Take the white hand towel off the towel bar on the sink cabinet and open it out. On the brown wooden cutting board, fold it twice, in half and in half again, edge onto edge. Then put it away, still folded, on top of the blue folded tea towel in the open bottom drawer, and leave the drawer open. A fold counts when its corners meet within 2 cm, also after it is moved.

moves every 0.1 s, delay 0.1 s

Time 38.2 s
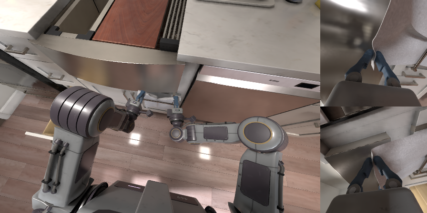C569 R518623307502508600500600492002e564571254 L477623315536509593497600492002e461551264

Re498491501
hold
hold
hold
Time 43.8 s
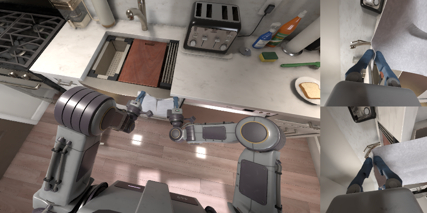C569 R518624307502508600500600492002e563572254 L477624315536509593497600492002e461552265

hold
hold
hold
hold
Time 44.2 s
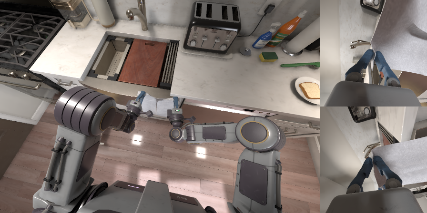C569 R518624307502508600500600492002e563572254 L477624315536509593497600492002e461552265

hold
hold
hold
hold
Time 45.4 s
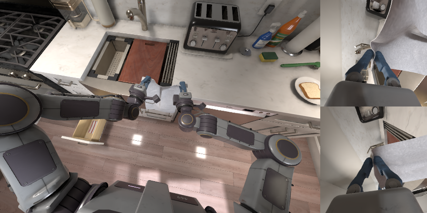C569 R524602316501515599499599485002e586589244 L485602324536514592495599487002e427545264

R517439521499501500500e483497512 L506438521499499500500
R512439519501501500500e485470514 L504438520501500499500
R508438518504501500500e490452510 L504437519504500498500
R505437518505501500500e492442505 L503436519505500498500
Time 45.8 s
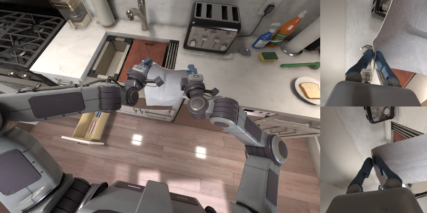C569 R529583323502515599500599485002e583593246 L488583331536516592495599485002e421542259

R505437518506500500500e495443499 L503436518506500498500
R505436517506500500500e493447497 L503436517506500497500
R504435516507500500500 L503436516507500497500
R503434514507500500500e489456494 L503435515507500497500
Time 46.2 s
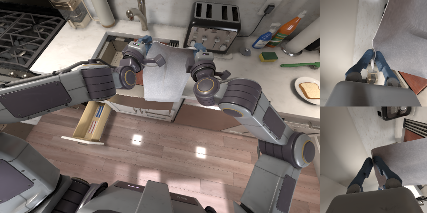C569 R530564328502509600499600491002e581576247 L489564337536509593497600491002e420538255

R503434513507500500500e487456493 L502434513507500498500
R503436512507500500500e486457491 L502436512506500498500
R502451508 L501451508
R501470505 L501471505503500499500
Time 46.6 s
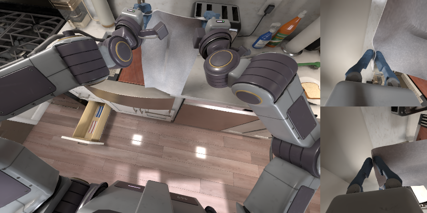C569 R531544333502503600499600497002e577563245 L489544341536502593499600498002e422535252

hold
L500496500
R500498500
hold
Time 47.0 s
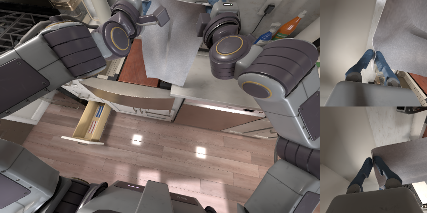C569 R531539333502501600499600499002e575558244 L490539342536501593500600499002e423534252

hold
hold
hold
B500501500
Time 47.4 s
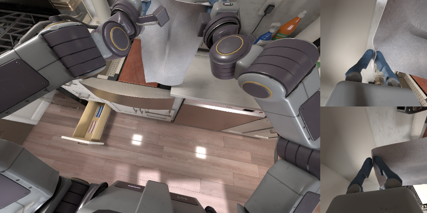C569 R531539333502501600499600499002e575558244 L489539342536500593500600500002e423534251

B503505500
B508514500
B514526500
B520537499
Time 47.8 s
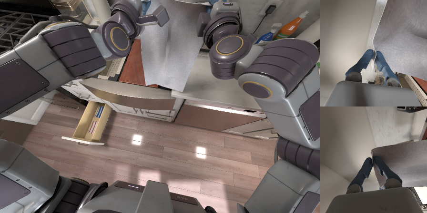C569 R531539333502501600499600499002e576558243 L490539341536500593500600500002e424534251

B525546499
B529553499
B531557500
B532559499
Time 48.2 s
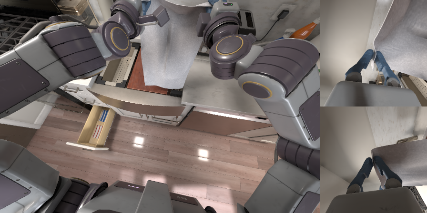C569 R531539333502501600499600499002e578558242 L489539342536500593500600500002e426534249

B532559499
B531557499
B529552500
B525545500
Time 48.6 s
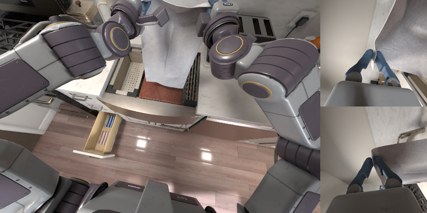C569 R531539333502501600499600499002e577558242 L489539342536500593500600500002e426534249

B520536499
B510526499
B503515500
hold
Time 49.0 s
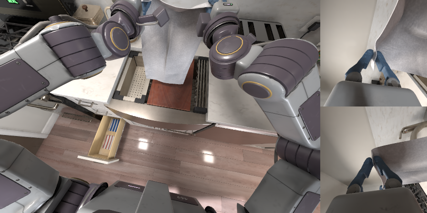C568 R531539334502500600499600500002e576558244 L489539342536500593500600500002e424534251

hold
hold
hold
hold
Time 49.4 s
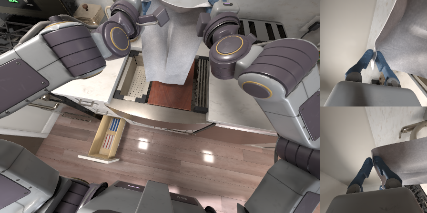C569 R531539333502501600499600499002e575558244 L489539342536500593500600500002e423534252

hold
hold
hold
hold
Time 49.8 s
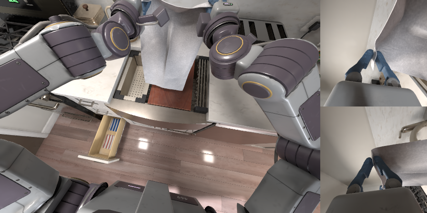C569 R531539333502501600499600499002e575558244 L489539342536500593500600500002e423534251

hold
hold
hold
hold
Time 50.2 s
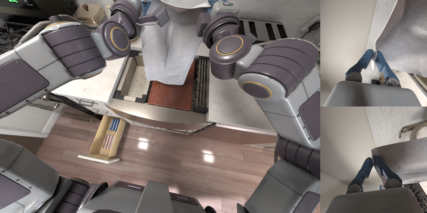C569 R531539333502501600499600499002e575558244 L489539342536500593500600500002e423534251

hold
hold
hold
hold
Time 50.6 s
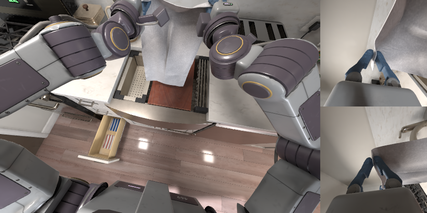C569 R531539333502501600499600499002e575558244 L489539342536500593500600500002e423534251

Le498503503
Le491511511
Le486521520
Le483529526
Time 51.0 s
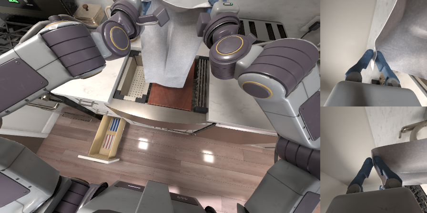C569 R531539333502501600499600499002e575558244 L490539341536500593500600500002e423535252

L500500500e485533528
Le488535528
Le491537527
Le494538526
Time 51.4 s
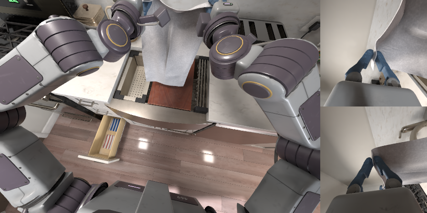C569 R531539333502501600499600499002e575558244 L490539341536500593500600500002e418544260

Le498539525
Le501539523
Le505539522
Le508539520
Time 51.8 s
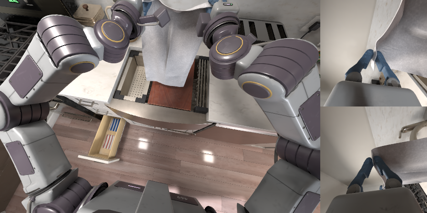C569 R531539333502501600499600499002e575558244 L490539341536500593500600500002e417555268

Le512539519
R502500503 L501500504e514537516
R510501521e497495499 L510501521e521521512
R521502540e491491499 L521502541e530505509
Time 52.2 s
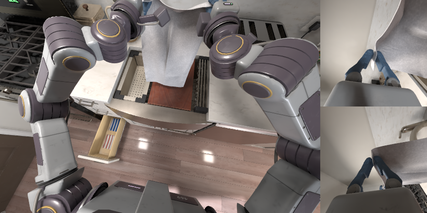C569 R531539334502501600499600499002e575558244 L490539342536500593500600500002e420567274

R529503554e484488501 L529503554e541495506
R532504557e477490505 L532504557
R531505553e471495509 L530505553
R528506547e467500512 L527507547
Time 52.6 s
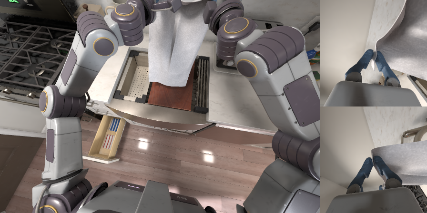C569 R539541349502502600499600498002e571555245 L498540357536501593500600499002e431568276

R524507540e466507514 L523507540
R520508532501499499500e467511514 L519508532
R514509523e474513512 L514509523
R510511516501500499500e482512508 L509510515
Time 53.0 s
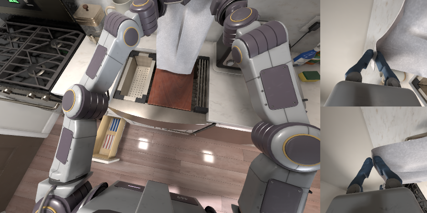C569 R547543362502501600499600499002e560556249 L506543370536501593500600499002e448565275

R505513508501500499500 L505511508
R502516503 L502513503501499500500
R500518498 L500516499
R499519494 L499518494
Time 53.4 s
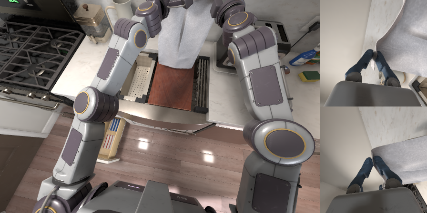C569 R548547365502500600500600500002e557559251 L507547373536500593500600500002e456566273

R498519486 L497519485
R495518474 L495518474
R492517458 L492518458
R490517445e549487470 L489518444
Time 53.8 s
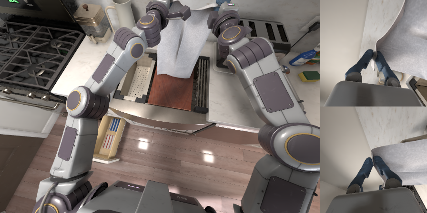C569 R548553360502500600500600500002e565558248 L507553368535500594500600500002e446571277

R488518436e547490468 L488518435
R488520434 L487520433
R488525437497500500500 L488526438498500501500
R489533443494500500500 L489533443495500502500
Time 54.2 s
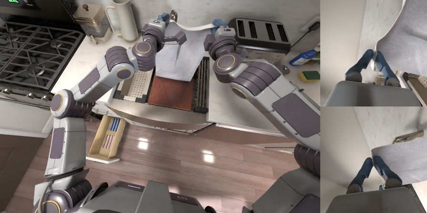C569 R544559341502500600500600500002e580554239 L503559349536500593500600500002e429577278

R490543448492500500500 L490543448493500503500
R491550452491500500500e516508491 L491549452492500503500
R493551459492500500500 L492550460493500503500e493534497
R494547467493500500500 L494546468494500502500
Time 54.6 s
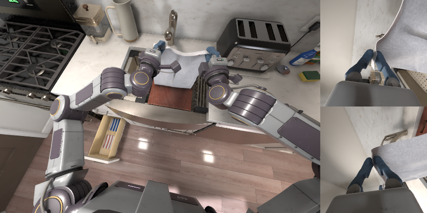C569 R541571325502508600500600492002e587554233 L500572333536507593497600493002e422585277

R495542474494500500500 L495541474494500502500
R495540477495500500500 L496539477495500502500
R496540478495500500500 L496539478495500502500
R496541478495500500500 L496541479495499502500
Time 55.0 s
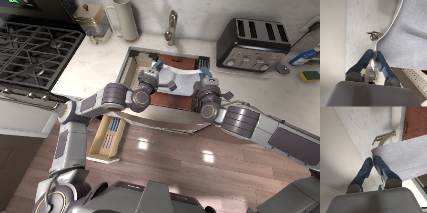C569 R539585316501513599500599487002e589557233 L498584324536513592495599488002e420594276

R496541478495500500500e499513509 L496542479495499502500
R496541478495500500500e498515511 L497542479495500502500
R496542478495500500500e497517512 L497542478495500502500
R496542478495500500500e496518513 L496541478495500502500
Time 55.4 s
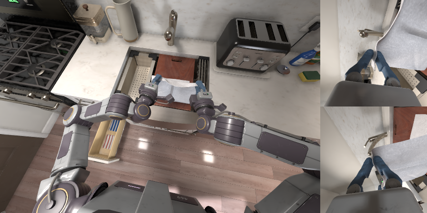C569 R538597309501518598500598482002e589561235 L497597317535518592493598483002e419601275

R496542478495500500500 L496541478
R496541478495500500500 L496541478496500502500
R496540479495500500500e496536517 L495541479495500502500
R495539478495500500500e501561514 L495540479495500502500e493496499
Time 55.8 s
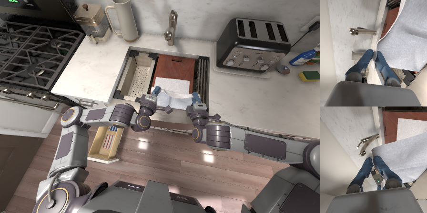C569 R537610303501523597500597477002e588566239 L496609311535523591491597479002e417603273

R495538478495500500500e507578505 L496539478495500501500e497495500
R496539477495500500500e512578494 L495539477495500501500e501495501
R496544470494501500500e513569485 L494545470494500502500e503505499
R495550462493501500500 L493551462493500503500e506513498
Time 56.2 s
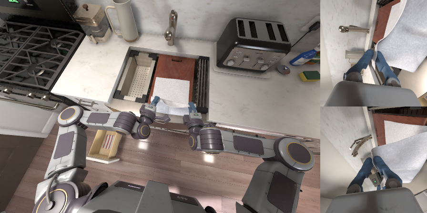C569 R535621296501529596499596472002e589586242 L494621304534528590490596474002e415602273

R493551454494501500500 L492552455493500503500
R491549450495500500500 L490551451
R491546448496500500500 L490546449496500501500
R491543447 L490543447
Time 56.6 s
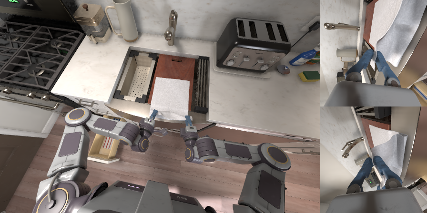C569 R533637282502534594499594466002e591603237 L492637290534534588488594468002e418606273

R490540446497500500500 L491539446498500501500e517534489
R490536448 L491536448498500501500
R492525461 L493525461
L496514477
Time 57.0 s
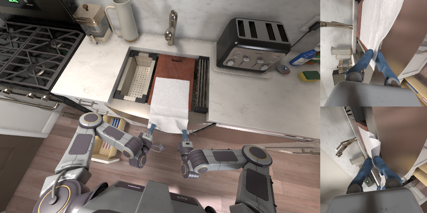C569 R530649266502537593499593463002e587613235 L488649274534537587487593466002e423614271

hold
hold
L500501500
hold
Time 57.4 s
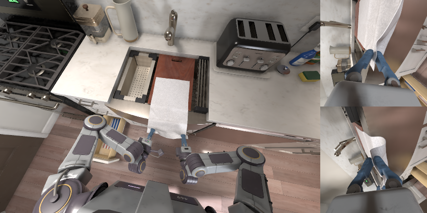C569 R529651262502537593499593463002e585617234 L488651270533537587487593465002e425618269

hold
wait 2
R501500500 L501500500
R502500500
Re502502497
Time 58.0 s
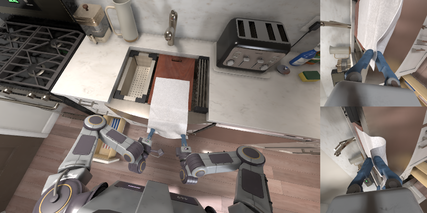C569 R529651262502537593499593463002e585617234 L488651270533537587487593465002e425618269

L501500499
hold
hold
hold
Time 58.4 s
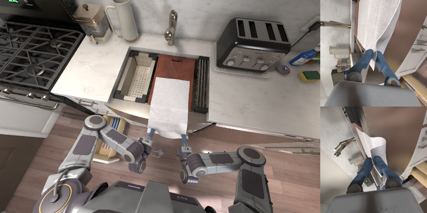C569 R529651262502537593499593463002e585618234 L488651270533537587487593465002e425619269

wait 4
R502492515 L502491516
R505483531 L505483532
R508475547 L506474547
R509470554499500500500 L507470554
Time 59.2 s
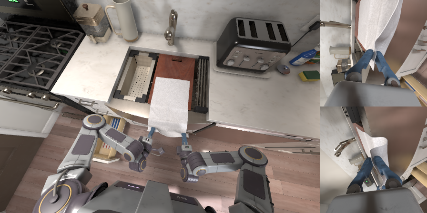C569 R530650265502537593499593463002e586615235 L489650273533537587487593465002e424616270

R509467555498500500500 L507467555498500501500
R509464556497500500500 L507465557497500501500
R508462557496499500500e502451514 L508462558496500501500
R508463558496499500500e497429517 L507461559496501501500
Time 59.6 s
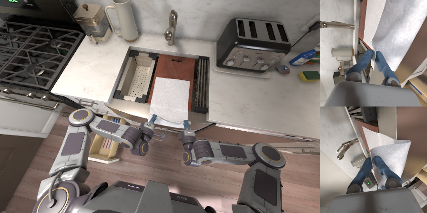C569 R533641282502538592499592462002e590604237 L491641290532539586486592464002e418607272

R509467559495500500500e494424513 L506466559496501501500
R510474559495500500500 L505474560496501501500
R510483559495500500500 L505484559496500501500
R509492559496499501500 L506493559496500501500
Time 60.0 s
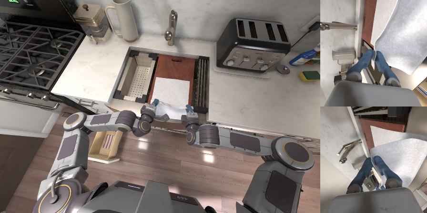C569 R535631300502543590499590457002e589584242 L494631308532543584485590460002e414611270

R509500558496499500500 L506500558497500501500
R509505557496499500500 L506506558497500501500
R509510556496499500500 L506509557497500501500
R508513555496500500500 L506513556496501502500
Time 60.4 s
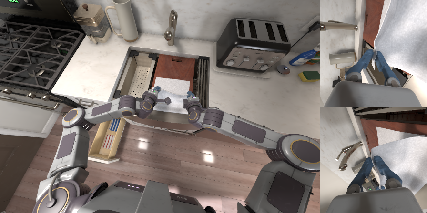C569 R538629318502547588499588453002e586578243 L496629326531547583484588456002e417605273

R508519548496500500500 L505518549496501502500
R506523540496500500500 L504523541496501502500
R505527534496500500500 L503527535497500501500
R505531531496500500500 L503530532496500501500
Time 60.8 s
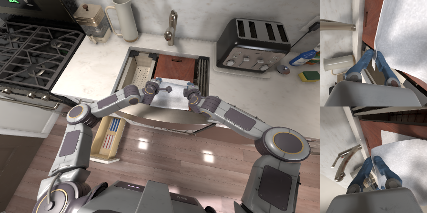C569 R540634334502551586499586449002e579579248 L498634342531551580482586452002e423602275

R505540533495500500500e471529513 L503538534495500502500
R505546534494500500500e465536514 L504545535494500502500
R504544527 L503543528
R503535518 L502534519
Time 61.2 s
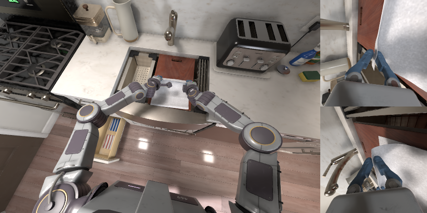C569 R542644344501555584499584445002e571586253 L499644353530555578481583448002e432603276

R502525510 L501523510499500501500
R501517505 L501516506
R501511503
hold
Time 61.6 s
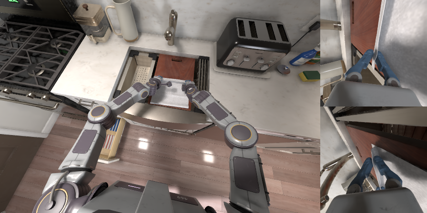C569 R543653349501557582499582443002e564593255 L500653358530557576480582446002e440605276

hold
hold
hold
hold
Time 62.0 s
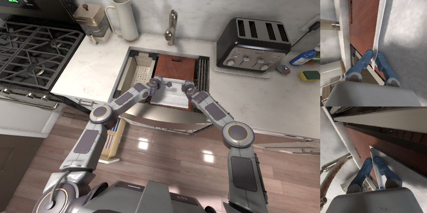C569 R543654350502557582499582443002e563594255 L500654358530557576480582446002e441606276

R500500500499500500510 L500500501500500500507
R501499501499500500515 L501499501500500500515
R501497502 L501498502
R501496502500500500522 L501496502500500500523
R501497501 L501495501
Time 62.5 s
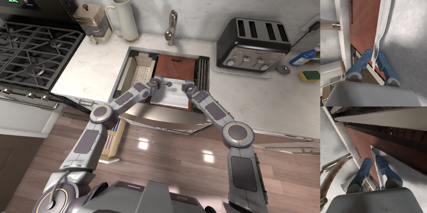C569 R543653350501557582499582443012e563594255 L500653359530557576480582446010e441606276

R501497500500500500511 L501495500500500500513
R501494498 L500492498
R501488498499500499503 L500487498
R501479499 L500477500
